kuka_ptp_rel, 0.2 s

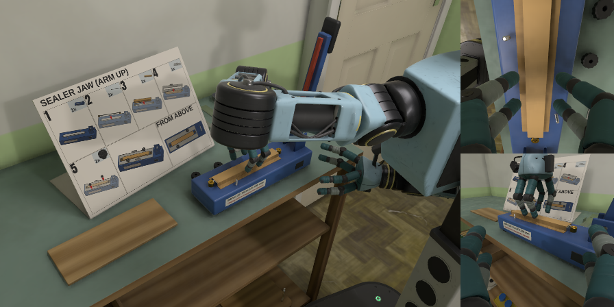R joints -28 11 -66 118 -67 -9 135, 205 196 93, 56 83 -2, 83 -56 1, 112, tips 19 -66 131, 19 66 131, -19 66 131, -19 -66 131. L joints 28 107 -41 135 -86 70 50, 313 359 88, 0 -2 -100, 96 27 0, 40, tips 19 28 131, 19 -28 131, -19 -28 131, -19 28 131. Torso joints 652. Base. Camera -430 750 757, 71 -33 -62, -39 -92 4

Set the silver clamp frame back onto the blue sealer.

L: PTP_REL {A1 0.41, A2 -1.80, A3 1.97, A4 -1.43, A5 1.18, A6 1.58, A7 4.19}
L: GRIP(43.2)
L: SET_thumb({thumb_x 0.0, thumb_y 1.0, thumb_z 0.0})
L: SET_index({index_x 0.0, index_y -1.0, index_z 0.0})
L: SET_middle({middle_x 0.0, middle_y -1.0, middle_z 0.0})
L: SET_ring({ring_x 0.0, ring_y 1.0, ring_z 0.0})
